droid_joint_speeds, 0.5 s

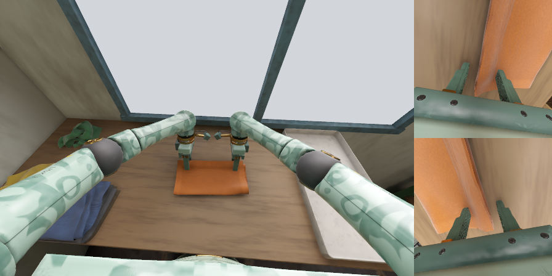R joints 60 6 -67 45 99 -112 -18, 493 -102 802, -30 0 -96, 96 -1 -30, 49. L joints 63 10 -76 51 106 -107 -17, 486 107 805, -29 -1 -96, -96 1 29, 50. Torso joints 371. Base. Head 3 50. Camera 132 4 1404, 64 3 -77, 5 -100 0

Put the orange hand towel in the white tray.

[0.00, -0.01, 0.00, -0.02, -0.01, 0.01, -0.01, 0.55, 0.00, -0.01, 0.00, -0.03, -0.01, 0.01, -0.02, 0.54, 0.000, 0.000, 0.000, 0.000, 0.00, 0.00]
